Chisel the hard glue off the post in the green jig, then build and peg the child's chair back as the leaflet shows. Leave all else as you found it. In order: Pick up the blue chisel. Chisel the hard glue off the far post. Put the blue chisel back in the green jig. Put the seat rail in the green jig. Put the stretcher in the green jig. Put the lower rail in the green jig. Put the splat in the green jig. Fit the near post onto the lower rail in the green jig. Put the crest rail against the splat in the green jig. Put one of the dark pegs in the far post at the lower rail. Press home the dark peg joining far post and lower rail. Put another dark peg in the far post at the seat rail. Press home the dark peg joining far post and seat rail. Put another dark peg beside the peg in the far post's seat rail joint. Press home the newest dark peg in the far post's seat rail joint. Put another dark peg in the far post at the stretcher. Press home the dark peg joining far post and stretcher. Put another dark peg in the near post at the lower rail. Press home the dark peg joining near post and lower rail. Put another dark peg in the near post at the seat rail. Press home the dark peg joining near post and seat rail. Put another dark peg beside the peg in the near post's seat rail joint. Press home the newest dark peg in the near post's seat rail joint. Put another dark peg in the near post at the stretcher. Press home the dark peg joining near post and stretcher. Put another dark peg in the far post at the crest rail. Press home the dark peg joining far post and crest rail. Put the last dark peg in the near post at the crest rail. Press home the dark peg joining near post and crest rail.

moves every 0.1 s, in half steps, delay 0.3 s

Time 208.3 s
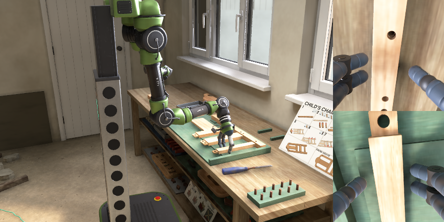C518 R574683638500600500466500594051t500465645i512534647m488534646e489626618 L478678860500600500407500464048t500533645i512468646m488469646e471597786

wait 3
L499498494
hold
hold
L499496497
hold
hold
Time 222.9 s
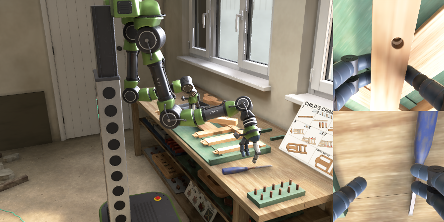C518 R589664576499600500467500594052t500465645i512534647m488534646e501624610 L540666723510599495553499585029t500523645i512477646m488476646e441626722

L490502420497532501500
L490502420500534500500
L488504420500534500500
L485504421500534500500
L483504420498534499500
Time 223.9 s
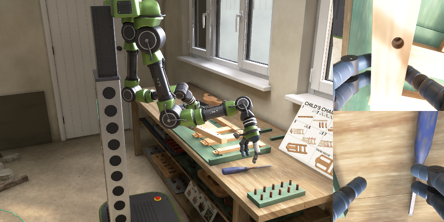C518 R589664576499600500467500594052t500465645i512534647m488534646e501624610 L535669690506599491586499551029t500523645i512477646m488477646e441626726

L491514485
hold
hold
hold
hold
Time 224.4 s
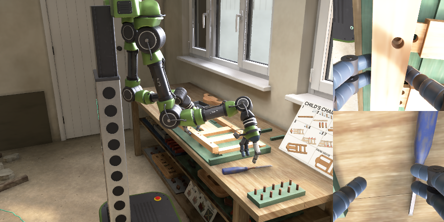C518 R589664576499600500467500594052t500465645i512534647m488534646e501624610 L532675680504599490593500536029t500523645i512477646m488477646e442626727

hold
hold
L496498502
L495500504
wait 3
L499498502
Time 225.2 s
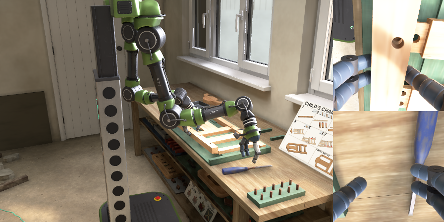C518 R589664576499600500467500594052t500465645i512534647m488534646e501624610 L532675680504599490593500536029t500523645i512477646m488477646e442626727

L499500502502500501500
L498504499
L497508498503500502500
L497510498
L497512498504500501500
L497514498
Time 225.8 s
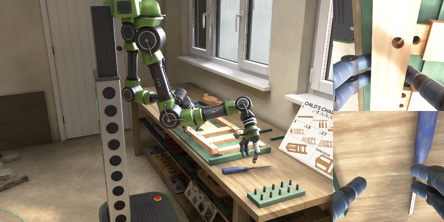C518 R589664576499600500467500594052t500465645i512534647m488534646e501624610 L532676680504599490593500536029t500523645i512477646m488477646e442626727

L498514499
L500514500
L500512500
L500510500
L498510499
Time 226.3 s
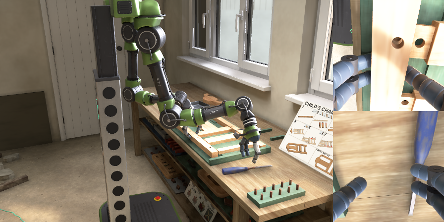C518 R589664576499600500467500594052t500465645i512534647m488534646e501624610 L532680679503600493593500536029t500523645i512477646m488477646e443626727

L498508499
L498506499t500470487i500529486
L498502499
hold
hold
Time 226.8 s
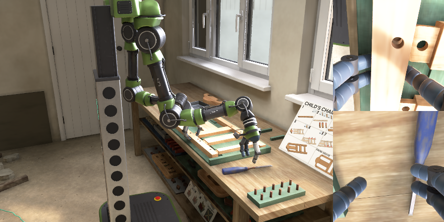C518 R589664576499600500467500594052t500465645i512534647m488534646e501624610 L532682679503600493593500536029t500523645i512477646m488477646e443626727

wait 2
L500498500
L501500498
L502500497
L502500497
L502500497
hold
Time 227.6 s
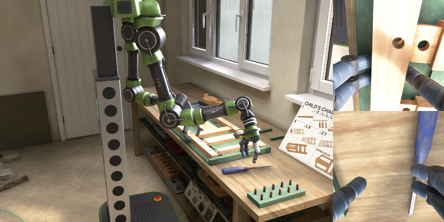C518 R589664576499600500467500594052t500465645i512534647m488534646e501624610 L532683679503600492593500536029t500523645i512477645m488477646e443626727

L501500498
L501500498
hold
hold
hold
hold
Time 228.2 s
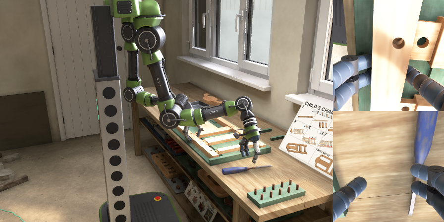C518 R589664576499600500467500594052t500465645i512534647m488534646e501624610 L533683678503600492593500536029t500523645i512477645m488477646e444626726

hold
L503500499
L504500501
L508500503
L508500503
L508502503
L508502503
hold
L505502503
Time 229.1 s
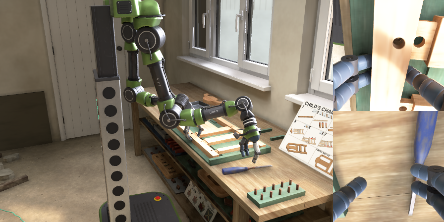C518 R589664576499600500467500594052t500465645i512534647m488534646e501624610 L534683679503600493593500536029t500523645i512477645m488477646e444626725

hold
hold
hold
L502502501
L503502502
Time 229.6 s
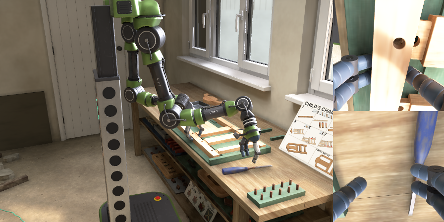C518 R589664576499600500467500594052t500465645i512534647m488534646e501624610 L535683679503600492594500535029t500523645i512477645m488477646e445626725

L503500502
L503500502500498500500
L505500503
L505500503
L505500503500496500500
L505500503
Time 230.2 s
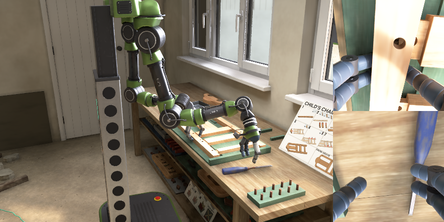C518 R589664576499600500467500594052t500465645i512534647m488534646e501624610 L535683679503600492593500536029t500523645i512477645m488477646e445626725

L507500504
hold
L504500505
L502500504
hold
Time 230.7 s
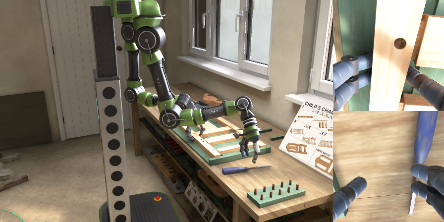C518 R589664576499600500467500594052t500465645i512534647m488534646e501624610 L537683680503600492593500537029t500523645i512478645m488477646e446626724

L501500503
hold
L499500502500498500500
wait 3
L501500503
hold
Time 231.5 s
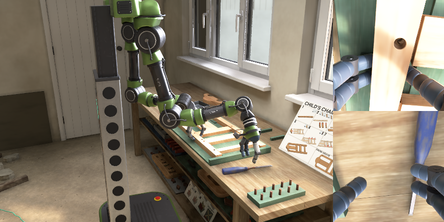C518 R589664576499600500467500594052t500465645i512534647m488534646e501624610 L537683680503600492593500538029t500524645i512478645m488477646e446627724

L502498504
L504498505
L505498503
L505498503
L505500503500498500500
L505500503
L505500503
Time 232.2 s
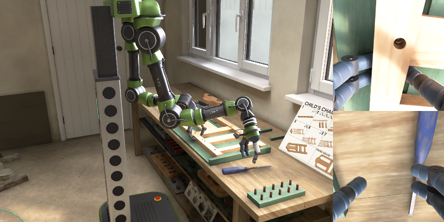C518 R589664576499600500467500594052t500465645i512534647m488534646e501624610 L538683681503600492593500538029t500524645i512478645m488477646e447627724

L507500504
L508500503
hold
hold
L503500499t500478491i500523491m500522493
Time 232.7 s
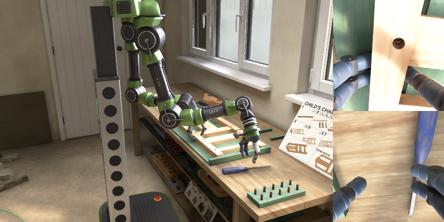C518 R589664576499600500467500594052t500465645i512534647m488534646e501624610 L539683681503600492592500538029t500522645i512476645m488476646e447627723

L501500498501502498500t500492498i500508498m500508499
L499500497t500501500i500499500m500499500
L498498499t500502500i500498500m500498500
L498492499t500503500i500498500m500498500
L498484499t500504500i500497500m500497500
L500472500t500509500i500493500m500494499
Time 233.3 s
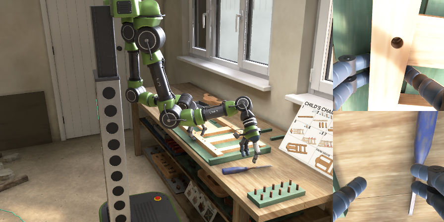C518 R589664576499600500467500594052t500465645i512534647m488534646e501624610 L539683681503600493593500538033t500523645i512474645m488473647e448627723

L499464502i500493501m500495500
L501458503i500497501m500498500
L499456502i500500501
L500456500
L500460500
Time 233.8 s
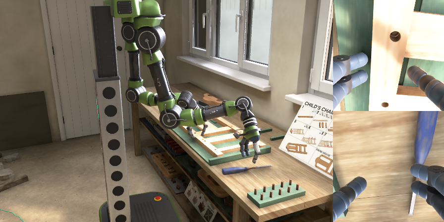C518 R589664576499600500467500594052t500465645i512534647m488534646e501624610 L539679681503600493593500538048t500532645i512467646m488467646e448627723

L502470501508494503500
L503482502514486507500
L504488505514474507500
L505490510508464503500
L508488517501454498500
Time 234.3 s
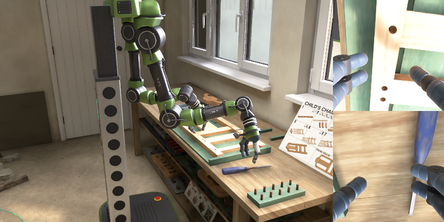C518 R589664576499600500467500594052t500465645i512534647m488534646e501624610 L540671681503600495592500539049t500533645i512467647m488468647e449627722

L509486523498446496500
L510486528496440495500
L510486533495434492500
L509486537493430488500
L511486538489430483500
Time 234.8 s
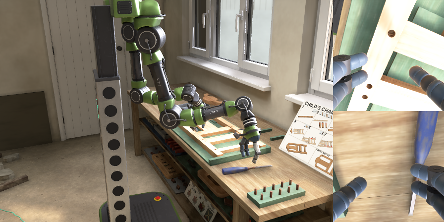C518 R589664576499600500467500594052t500465645i512534647m488534646e501624610 L542669684502600499576499565049t500533645i512467647m488468647e454627719

L511488538485430478500
L511488541485430476500
L509490544483430475500
L509492549480432475500
L508494553479432474500
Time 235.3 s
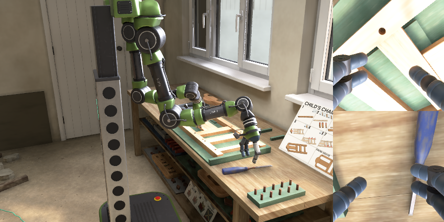C518 R589664576499600500467500594052t500465645i512534647m488534646e501624610 L545666691514599495535500594049t500533645i512467647m488468647e456627718

L509496556477432473500
L510496561475432472500
L509498566474434471500
L514496569474436471500
L516496570473436473500
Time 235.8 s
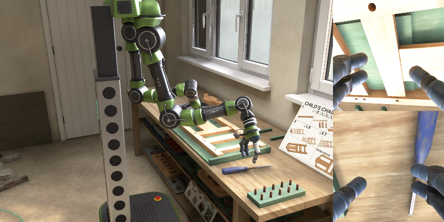C518 R589664576499600500467500594052t500465645i512534647m488534646e501624610 L548665701536593493487513598049t500533645i512467647m488468647e452627720

L518496574473436475500
L516496578473438480500
L514496581473438482500
L511496581472440484500
L511494581471440486500
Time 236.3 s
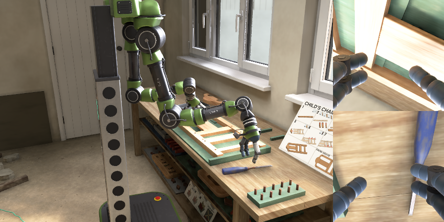C518 R589664576499600500467500594052t500465645i512534647m488534646e501624610 L552664716556583497449537578049t500533645i512467647m488468647e446627722

L510494580471440486500
L508496579471440486500
L505498577471440486500
L500498577471442486500
L495498573470442488500
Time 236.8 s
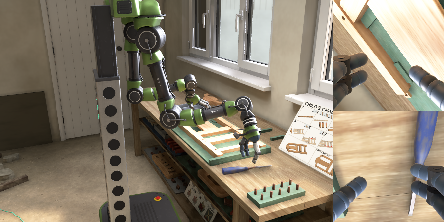C518 R589664576499600500467500594052t500465645i512534647m488534646e501624610 L555663733564576507428557539049t500533645i512467647m488468647e447627720

L492498571468442486500
L487498568467442488500
L481500566466444490500
L476500563466444490500
L473500559465444491500
